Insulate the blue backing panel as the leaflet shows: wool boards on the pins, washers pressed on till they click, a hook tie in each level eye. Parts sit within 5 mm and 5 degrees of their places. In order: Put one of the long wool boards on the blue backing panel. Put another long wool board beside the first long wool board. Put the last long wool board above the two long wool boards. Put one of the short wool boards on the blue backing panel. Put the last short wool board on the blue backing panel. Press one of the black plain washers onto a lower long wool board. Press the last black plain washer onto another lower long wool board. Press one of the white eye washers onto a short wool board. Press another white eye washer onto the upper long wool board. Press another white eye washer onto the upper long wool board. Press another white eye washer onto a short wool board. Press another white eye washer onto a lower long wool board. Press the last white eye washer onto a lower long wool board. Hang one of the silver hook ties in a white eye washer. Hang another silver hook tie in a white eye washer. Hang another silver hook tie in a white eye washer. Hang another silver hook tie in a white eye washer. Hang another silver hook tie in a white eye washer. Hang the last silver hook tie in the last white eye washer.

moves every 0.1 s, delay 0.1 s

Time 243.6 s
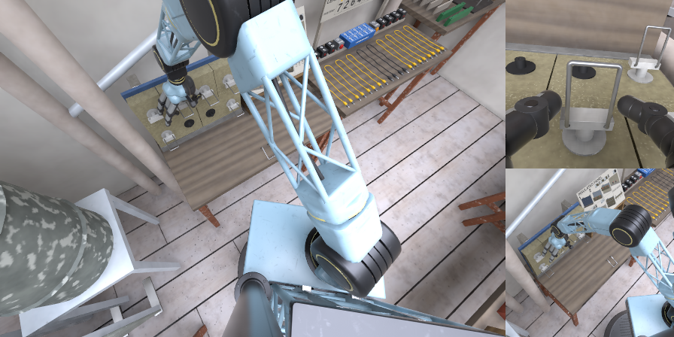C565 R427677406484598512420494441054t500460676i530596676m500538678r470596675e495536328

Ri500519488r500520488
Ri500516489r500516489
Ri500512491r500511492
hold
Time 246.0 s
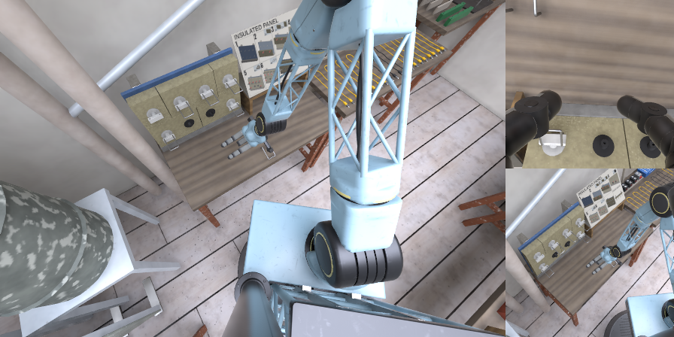C565 R498710387470588536420497440054t500460676i530625656m500537678r470622660e541534348

R548537495506501504500
R546538497506500504500
R544540498506500503500e546550532
R536538501505500503500
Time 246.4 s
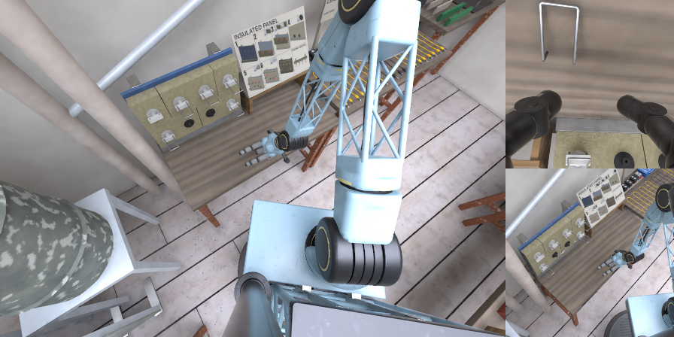C565 R517725386466584543420497440054t500460676i530625656m500537678r470622660e558550362

R524532503
R511522503
R503511502
hold
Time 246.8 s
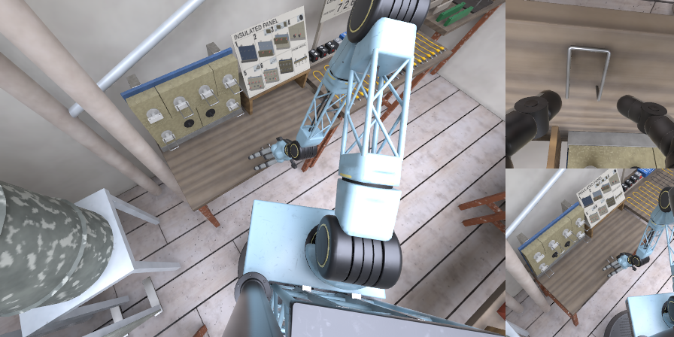C565 R525736387464581545420498440054t500460676i530625656m500537678r470622660e570566371

hold
hold
R496506507
R492512514501501500500
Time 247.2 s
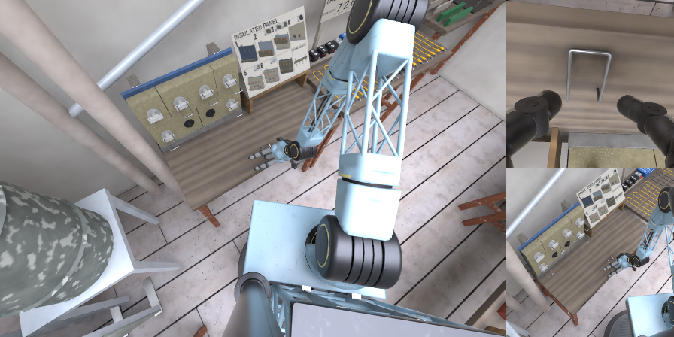C565 R526737387464581545420498441054t500460676i530625656m500537678r470622660e569567371

R492517515
R494519509
R498517504
R500515501
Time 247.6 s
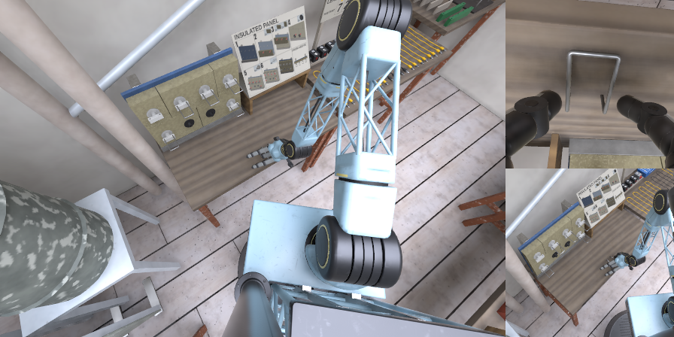C565 R523744392464581546419498441054t500460676i530625656m500537678r470622660e566573374

R500509501e505511503
Re506505501
hold
Rt500502500m500498500r500503497
